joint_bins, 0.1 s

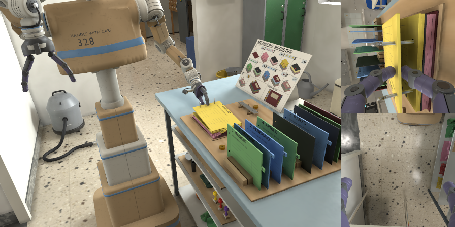R joints 126 7 -126 61 -84 46 44, 470 -217 393, 0 0 -100, 0 100 0, 126, tips 0 -74 146, 0 74 147. L joints -44 16 23 98 -20 17 19, 274 430 63, 94 -8 -34, -35 -1 -94, 4, tips 0 10 145, 0 -11 147. Torso joints 652. Base. Camera 1413 -105 679, -85 26 -46, 34 94 -10

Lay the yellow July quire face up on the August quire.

128 128 128 128 128 128 128 255 128 128 128 128 128 128 125 127 128 128 128 129 127 7 128 128 128 128 128 128 128 128 128 128
